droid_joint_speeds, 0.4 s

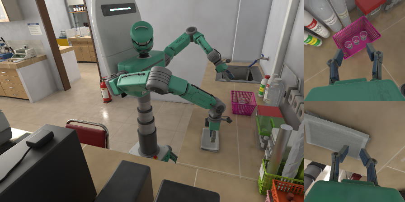R joints 112 14 42 81 -54 -54 24, 577 -158 67, -2 4 -100, 35 -93 -4, 32. L joints 149 60 22 122 -116 -34 60, 548 381 226, 69 -13 -71, -19 -98 -1, 62. Torso joints 307. Base. Camera 761 -1012 766, -49 73 -47, 85 53 -7

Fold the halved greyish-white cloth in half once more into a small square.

[-0.16, -0.05, -0.13, -0.09, -0.03, 0.17, 0.17, 0.72, -0.08, 0.12, -0.03, -0.38, -0.22, -0.04, 0.17, 0.46, -0.001, 0.000, 0.000, 0.000]
